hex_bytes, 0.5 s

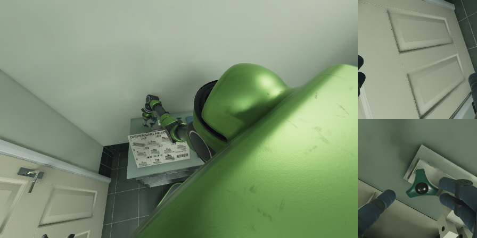R -236 850 550, 0 100 0, 66 0 75, 54, tips 0 -36 145, 12 35 146, -12 36 147. L -570 810 -163, -65 71 28, 65 71 -27, 126, tips 0 75 145, 12 -74 147, -12 -74 147. Base. Head -52 55. Camera 994, 0 82 57, 100 0 0

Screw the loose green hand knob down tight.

7F080381E7F780F3A4919800800800800800800800800800800800800800800800000800800800800800800800800800800800800800800
